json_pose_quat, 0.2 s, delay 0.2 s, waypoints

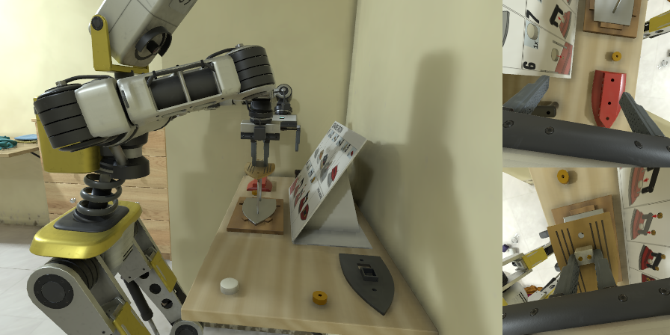R 351 182 157, 1 10 -99, 100 -7 0, 23. L 431 412 160, -4 -38 -92, -98 19 -3, 106. Base. Camera 340 -710 363, -2 97 -24, 100 2 2
{"right": {"position": [0.351, 0.182, 0.157], "rotation": [0.034, -0.732, -0.680, -0.037], "gripper": 0.023}, "left": {"position": [0.431, 0.412, 0.160], "rotation": [0.140, 0.624, -0.757, 0.135], "gripper": 0.106}, "base": [0.000, 0.000, 0.000]}

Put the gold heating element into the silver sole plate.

{"right": {"position": [0.354, 0.183, 0.148], "rotation": [0.034, -0.734, -0.678, -0.035], "gripper": 0.000}, "left": {"position": [0.431, 0.412, 0.159]}}
